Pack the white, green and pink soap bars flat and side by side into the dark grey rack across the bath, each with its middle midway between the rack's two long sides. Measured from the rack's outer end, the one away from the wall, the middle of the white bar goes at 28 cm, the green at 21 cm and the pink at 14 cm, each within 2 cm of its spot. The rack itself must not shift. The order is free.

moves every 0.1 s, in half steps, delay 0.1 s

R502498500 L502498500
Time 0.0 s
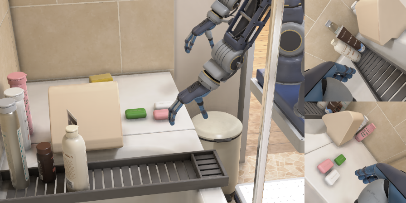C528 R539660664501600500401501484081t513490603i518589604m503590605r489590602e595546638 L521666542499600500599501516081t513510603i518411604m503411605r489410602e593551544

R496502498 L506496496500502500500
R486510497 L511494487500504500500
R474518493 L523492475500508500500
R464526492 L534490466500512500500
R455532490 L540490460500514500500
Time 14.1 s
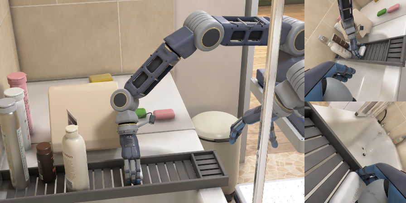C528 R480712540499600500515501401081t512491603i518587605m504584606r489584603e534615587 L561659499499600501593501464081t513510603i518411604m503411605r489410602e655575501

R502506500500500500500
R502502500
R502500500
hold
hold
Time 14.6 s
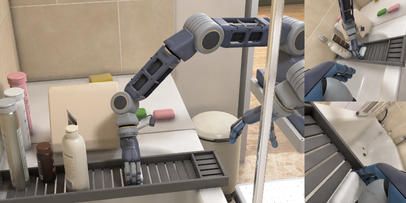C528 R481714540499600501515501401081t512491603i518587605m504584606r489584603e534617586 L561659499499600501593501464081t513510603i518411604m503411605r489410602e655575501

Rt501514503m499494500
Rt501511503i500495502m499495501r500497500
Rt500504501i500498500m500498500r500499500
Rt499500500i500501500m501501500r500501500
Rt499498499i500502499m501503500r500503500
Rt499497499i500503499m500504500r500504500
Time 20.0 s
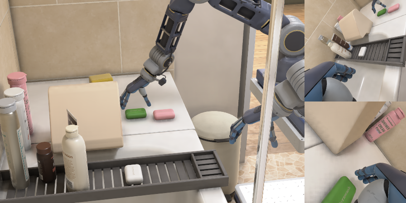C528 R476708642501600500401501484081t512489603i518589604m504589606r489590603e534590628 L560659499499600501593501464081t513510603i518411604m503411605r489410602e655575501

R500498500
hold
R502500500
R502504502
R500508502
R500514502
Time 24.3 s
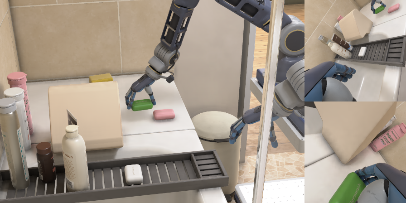C528 R483702633500600501404501472081t513491604i518587605m503583605r489583602e538584625 L561659499499600501593501464081t513510603i518411604m503411605r489410602e655575501

R539480432500470500500
R531482438500468500500r500496500
R525486439500466500500
R523490441500468498500
R523492443500468498500
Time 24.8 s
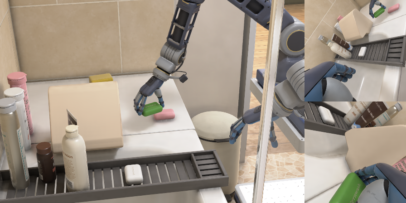C528 R492698615500600501416501445081t512491603i518587605m503583605r489583602e543578619 L561659499499600501593501464081t513510603i518411604m503411605r489410602e655575501

R523492445498468500500
R521494445498468500500
R519496443500468500500
R515496441500468500500
R513496439500468500500
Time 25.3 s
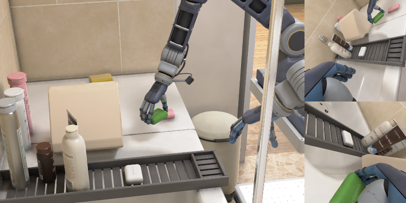C528 R497697600500600501436501423081t512491603i518587605m503583605r489583602e545576615 L561659499499600501593501464081t513510603i518411604m503411605r489410602e655575501

R511500435500468500500
R509502433498468500500
R507502436498468500500
R505500438500468500500
R503498438500468500500t500520503i499490502r501495501
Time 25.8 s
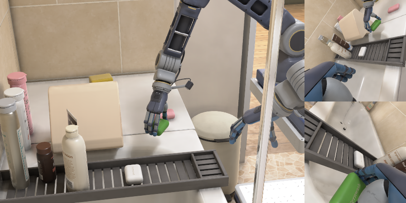C528 R499698582500600501462501408081t512491603i518587605m503583605r489583602e544579610 L561659499499600501593501464081t513510603i518411604m503411605r489410602e655575501

R501496438500468500500
R501496436500468500500
R501498434500468500500
R496502426498468500500i500493502r500495501
R492506422498470500500
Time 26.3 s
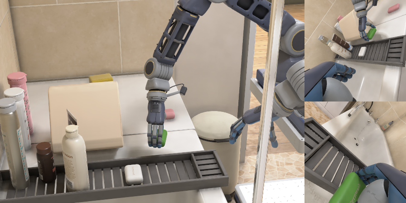C528 R499698565500600501491501400080t513491604i517585605m503583605r489583603e543583601 L561659499499600501593501464081t513510603i518411604m503411605r489410602e655575501

R492516420500472502500
R494524424500476502500
R497530436500482500500
R498530452500488500500
R499532472
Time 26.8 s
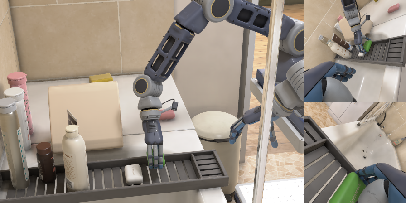C528 R498704545500600501513501401081t513491604i517587605m503583605r489583603e541595590 L561659499499600501593501464081t513510603i518411604m503411605r489410602e655575501

R501532486498496500500
R502528496
R502522500
R502518502
R502512502500500502500
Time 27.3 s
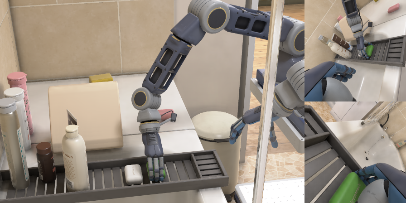C528 R498712542500600500516500401081t513492604i517587605m503583605r489583603e538602588 L561659499499600501593501464081t513510603i518411604m503411605r489410602e655575501

R502506502
hold
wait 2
Rt499509502i500495501m500496500r500498500
Rt499500500i500499500m500499500r500500501
Rt500498500i500502499m500502500r500502500
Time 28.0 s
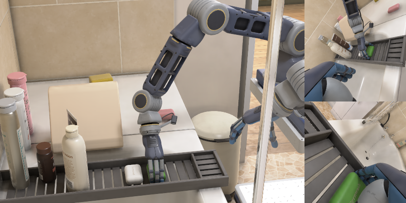C528 R498714542499600500516500401081t513491603i517587605m503583605r489583603e538604588 L561659499499600501593501464081t513510603i518411604m503411605r489410602e655575501

Rt500497499i500503499m500504500r500503500
Rt500498499m500504500r500504500
Rm500503500
hold
hold
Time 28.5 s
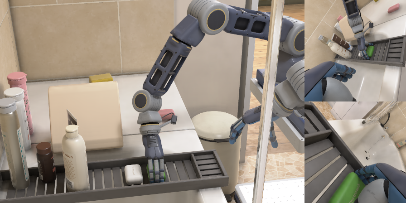C528 R498714542499600500516500401081t512486602i517589604m503588605r489588603e538604588 L561659499499600501593501464081t513510603i518411604m503411605r489410602e655575501

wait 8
R500488502e506494492
R500478502e510486494
R502468500m500502500r500501500
R502464504t500502501r500501499
R503458512500504500500r501501499
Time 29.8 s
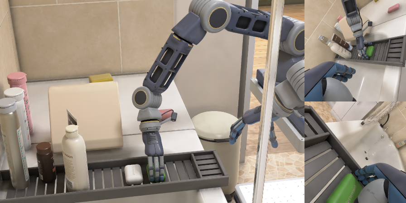C528 R498710542499600500516500401081t512486602i517589604m503588605r489588603e539601587 L561659499499600501593501464081t513510603i518411604m503411605r489410602e655575501

R505456526500508500500t500502501r501501499
R508458548500516500500
R513464565500522500500r500501500
R516476575500526500500
R516484577500528500500e510458542
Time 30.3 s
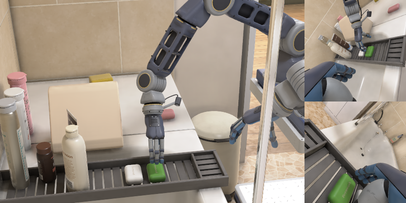C528 R499700552499600500505500400081t512489603i517589604m503590605r490590602e542589594 L561659499499600501593501464081t513510603i518411604m503411605r489410602e655575501

R514490573500532498500
R511492568500532498500
R509494564500532500500
R505492560500532500500
R505494560502532500500
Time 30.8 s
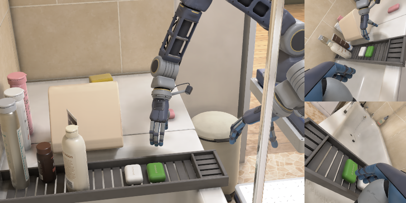C528 R502697571500600500476500403081t512489603i517589604m503590605r490590602e544580605 L561659499499600501593501464081t513510603i518411604m503411605r489410602e655575501

R507496560502532500500
R507498560500532500500
R507498560500532500500
R505500562500532500500
R503500562500532500500
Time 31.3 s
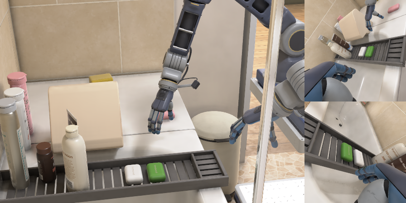C528 R503697587500600501448501414081t512489603i517589604m503590605r490590602e546575612 L561659499499600501593501464081t513510603i518411604m503411605r489410602e655575501

R503502562500532500500
R505502562500532502500
R505502560500532502500
R503502560500532500500
R503504560500532500500e498504494
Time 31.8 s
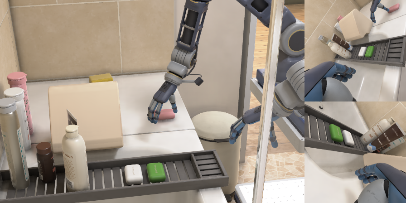C528 R504697603500600500425500433081t512489603i517589604m503590605r490590602e547574615 L561659499499600501593501464081t513510603i518411604m503411605r489410602e655575501

R503504562500532500500e496508490
R503504562500532500500e494508490
R501504562500532500500e491512486
R499508562500530500500
R499512566502530500500
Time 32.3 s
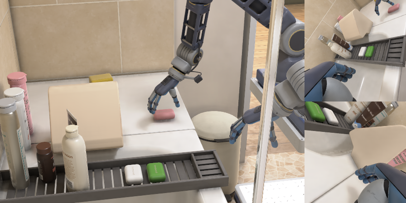C528 R504699620500600500409500458081t512489603i517589604m503590605r490590602e545576613 L561659499499600501593501464081t513510603i518411604m503411605r489410602e655575501

R499516562502526500500e480524501
R501520552500520500500e478532493
R500522540500516500500
R500524534500512500500
R499520526500508500500
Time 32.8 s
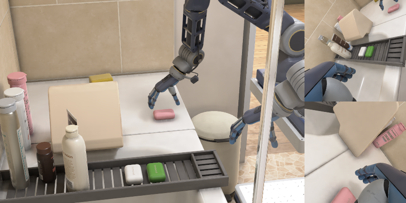C528 R504704634501600500402501479081t512489603i517589604m503590605r490590602e540582613 L561659499499600501593501464081t513510603i518411604m503411605r489410602e655575501

R499516520500506500500
R499514516
R501512512500502502500
R502506506
hold
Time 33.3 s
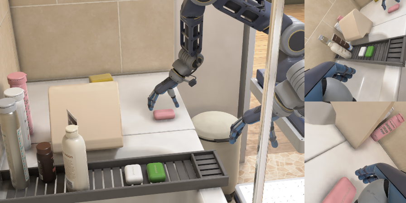C528 R503709640500600500401500484081t512489603i517589604m503590605r490590602e536588615 L561659499499600501593501464081t513510603i518411604m503411605r489410602e655575501

hold
R500502502
R500508502
R500514502
R500518500
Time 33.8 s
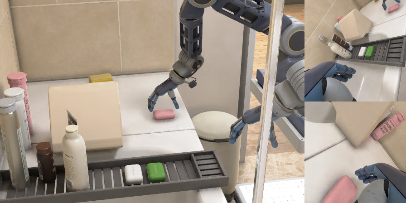C528 R503710640500600500401500484081t512489603i517589604m503590605r490590602e536589615 L561659499499600501593501464081t513510603i518411604m503411605r489410602e655575501

R500520498
R500522498
R502520500
R502514502e491520488
R502508502e493518484
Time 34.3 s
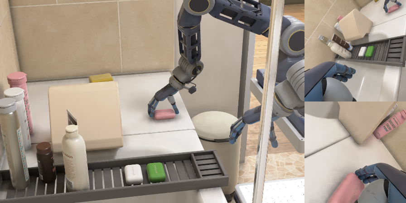C528 R503716640500600500401500484081t512489603i517589604m503590605r490590602e533595614 L561659499499600501593501464081t513510603i518411604m503411605r489410602e655575501

R502504502t501501500e495516482
R502502500
hold
Ri501499501
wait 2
Ri500498501
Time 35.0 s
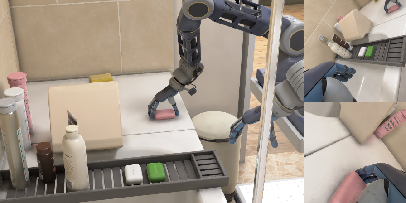C528 R503717640500600500401500484081t513489603i518590604m503590605r490590602e532598611 L561659499499600501593501464081t513510603i518411604m503411605r489410602e655575501

Rt500506502m500495500r500495500
hold
Rm500495500r500495500
Rm500495500r500495500
Rm500495500r500495500
Rt500511502i499495501m500499500r500499500
Rt500518503i499492502m500498500r500498500
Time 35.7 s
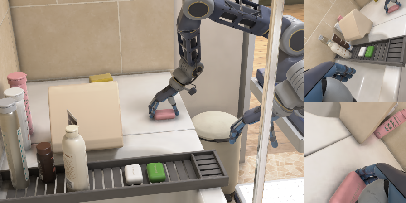C528 R503717640500600500401500484081t513490603i518590604m503584605r490584602e532598611 L561659499499600501593501464081t513510603i518411604m503411605r489410602e655575501

Rt500524503i500490503m500495501r500497501
Rt499521503m500493501r500495501
Ri500490503
Rt499519502i500488503r500496501
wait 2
R502490500
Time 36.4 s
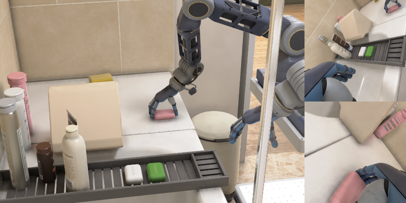C528 R503717640500600500401500484080t513494604i518588604m503585605r489585602e532598611 L561659499499600501593501464081t513510603i518411604m503411605r489410602e655575501

R502476500
R500466500i500491502
R500460496
R501456482500494500500
R504452466500488500500
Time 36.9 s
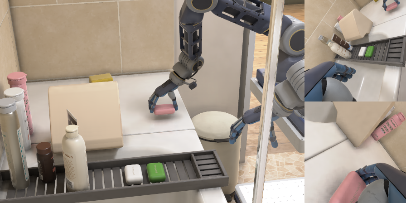C528 R503710639500600500401500484080t513494604i518587604m503585605r489585602e535592611 L561659499499600501593501464081t513510603i518411604m503411605r489410602e655575501

R507454448500480500500
R507460434500472500500e537454482
R508468427500468500500e533464484
R508476427500466500500
R509484431500466500500t498519502r501496501
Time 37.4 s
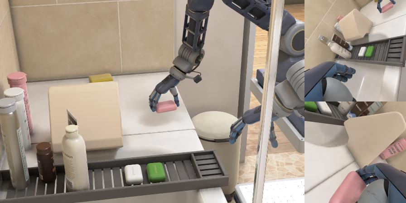C528 R505700623500600501408500462080t513494604i518587604m503585605r489585602e544580606 L561659499499600501593501464081t513510603i518411604m503411605r489410602e655575501

R509490437500468500500
R509492441500468500500
R509492443498466500500
R509494443498466500500
R507494442500466500500
